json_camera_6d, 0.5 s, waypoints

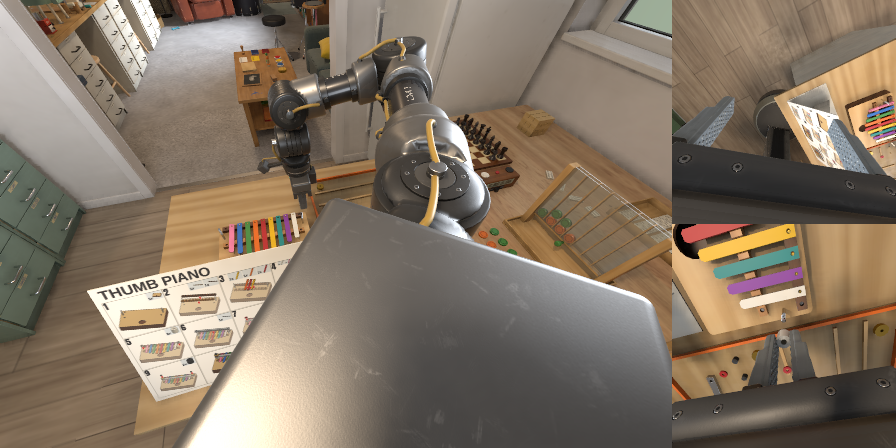R -98 -64 748, 1 62 79, -25 -76 60, 15. L -569 90 210, 0 62 79, 41 -72 56, 110. Head -66 52. Camera 1470, 0 -62 -79
{"right": {"position": [-0.098, -0.064, 0.748], "rotation": [-0.969, 0.197, -0.148, -0.246, -0.761, 0.600], "gripper": 0.015}, "left": {"position": [-0.569, 0.090, 0.210], "rotation": [-0.914, -0.320, 0.250, 0.406, -0.719, 0.564], "gripper": 0.110}, "head": [-1.153, 0.906]}

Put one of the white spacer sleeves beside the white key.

{"right": {"position": [-0.107, -0.065, 0.748], "rotation": [-0.967, 0.201, -0.155, -0.254, -0.761, 0.597], "gripper": 0.000}, "left": {"position": [-0.568, 0.090, 0.210], "rotation": [-0.914, -0.320, 0.250, 0.406, -0.719, 0.564], "gripper": 0.110}, "head": [-1.151, 0.906]}
